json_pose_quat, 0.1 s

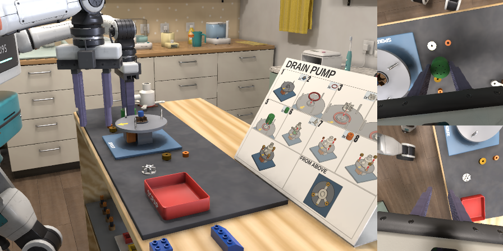R 441 -264 158, 0 0 -100, 100 0 0, 44. L 470 101 67, 0 0 -100, -35 94 0, 48. Camera 613 -1081 416, 4 95 -32, 100 -4 0
{"right": {"position": [0.441, -0.264, 0.158], "rotation": [0.002, 0.708, 0.706, 0.001], "gripper": 0.044}, "left": {"position": [0.470, 0.101, 0.067], "rotation": [0.000, 0.176, -0.984, -0.002], "gripper": 0.048}}

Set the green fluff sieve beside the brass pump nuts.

{"left": {"position": [0.469, 0.100, 0.052], "rotation": [0.000, 0.176, -0.984, -0.001], "gripper": 0.045}}
